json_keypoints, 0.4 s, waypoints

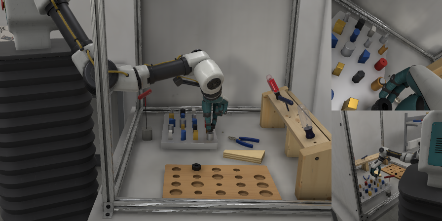R 489 -329 859, 2 2 -100, 64 77 3, 25, tips 15 25 124, 24 64 125, 6 66 126, -10 43 56, -22 42 51. Base. Camera -103 -1399 1315, 36 88 -32, 93 -38 -1
{"arm": {"points": [487.0, -331.1, 978.5, 475.1, -346.4, 858.0, 503.8, -312.1, 859.2], "thumb": [14.5, 25.5, 124.3], "index": [23.9, 64.4, 125.5], "middle": [5.6, 66.0, 125.7], "ring": [-9.9, 42.9, 56.0], "little": [-21.9, 42.1, 50.8]}, "base": [0.0, 0.0, 0.000]}

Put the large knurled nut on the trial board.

{"arm": {"points": [486.3, -330.1, 976.1, 475.3, -335.1, 855.8, 502.9, -324.0, 856.5], "thumb": [16.0, 37.0, 121.7], "index": [22.7, 58.1, 123.4], "middle": [5.6, 60.9, 124.1], "ring": [-10.0, 42.7, 55.8], "little": [-21.2, 41.3, 51.5]}, "base": [0.0, 0.2, 0.000]}
